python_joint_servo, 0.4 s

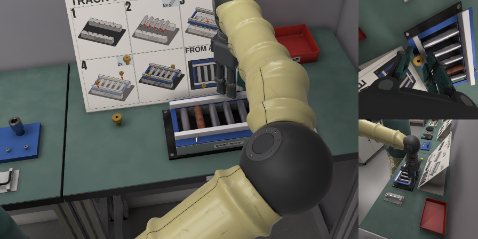R joints 123 18 63 87 122 79 -48, 782 27 931, 0 -1 -100, -96 -28 0, 36. Torso joints 430. Camera 219 -543 1700, 38 55 -74, 77 -63 -7
arm.servo_j([2.147, 0.322, 1.102, 1.517, 2.135, 1.378, -0.842])
arm.gripper.move(0.036)
torso.move(0.430)

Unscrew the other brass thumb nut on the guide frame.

arm.servo_j([2.195, 0.297, 1.031, 1.521, 2.194, 1.329, -0.375])
